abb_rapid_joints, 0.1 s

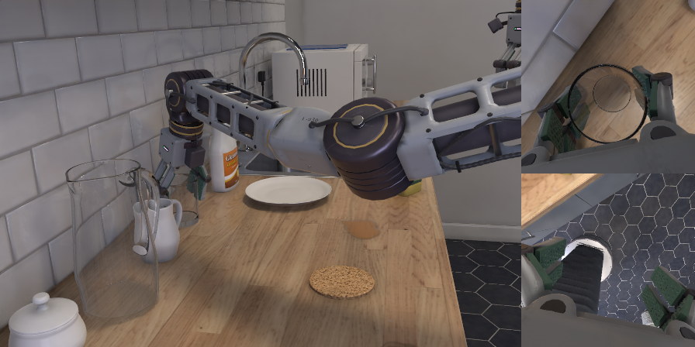R joints 97 42 -79 114 -79 102 -107, 470 -104 240, 0 0 -100, 0 -100 0, 112. L joints 61 43 -33 49 49 -80 2, 761 578 64, 33 6 -94, 17 -98 0, 76. Torso joints 380. Camera -194 934 399, 83 -48 -29, -51 -86 -4
T_ROB_R: MoveAbsJ [96.8,42.2,-78.9,113.6,-79.1,102.2,-106.9], vmax, fine, tool0;
T_ROB_R: g_MoveTo 111.9;
T_ROB_L: MoveAbsJ [60.5,42.8,-33.0,49.4,49.4,-80.4,2.0], vmax, fine, tool0;
T_ROB_L: g_MoveTo 76.4;
Set_torso [379.9];

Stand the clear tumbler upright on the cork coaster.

T_ROB_R: MoveAbsJ [96.8,42.3,-78.9,113.7,-79.1,102.2,-106.9], vmax, fine, tool0;
T_ROB_L: MoveAbsJ [60.6,44.3,-32.3,52.9,49.7,-82.9,3.2], vmax, fine, tool0;
T_ROB_L: g_MoveTo 61.8;
